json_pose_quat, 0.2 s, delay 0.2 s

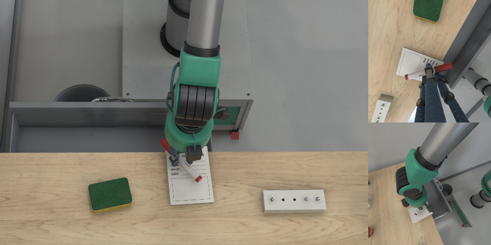R 751 -91 216, -1 -1 -100, -37 -93 1, 26. Camera 1320 -216 1559, -44 9 -89, 4 100 8
{"arm": {"position": [0.751, -0.091, 0.216], "rotation": [0.006, 0.982, -0.190, -0.003], "gripper": 0.026}}

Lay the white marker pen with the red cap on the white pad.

{"arm": {"position": [0.771, -0.067, 0.182], "rotation": [0.002, 0.968, -0.251, 0.001], "gripper": 0.000}}
